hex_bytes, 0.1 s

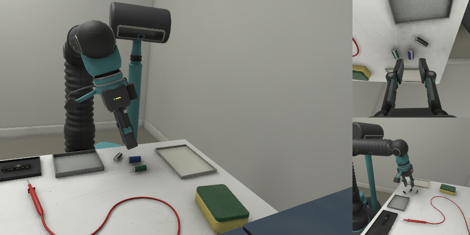R -87 249 564, 34 94 2, -38 11 92, 31. Camera 309, 3 31 95, 99 -11 0

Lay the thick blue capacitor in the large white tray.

7FF7FC87382281480DAD5
